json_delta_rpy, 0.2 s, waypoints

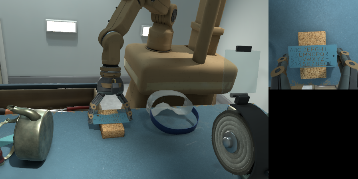R 331 349 170, 0 31 -95, 100 0 0, 105, tips 0 -62 122, 10 58 123, -10 58 123. Camera 470 925 564, -30 -85 -44, -95 27 12

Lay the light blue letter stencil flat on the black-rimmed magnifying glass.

{"arm": {"position": {"x": 0.0, "y": 0.0, "z": 2.0}, "rotation": {"roll": -0.1, "pitch": -0.1, "yaw": 0.4}, "grip": 0.84, "thumb": {"thumb_x": 0.0, "thumb_y": 9.3, "thumb_z": 2.6}, "index": {"index_x": 0.0, "index_y": -6.1, "index_z": 1.6}, "middle": {"middle_x": 0.0, "middle_y": -5.3, "middle_z": 1.7}}}
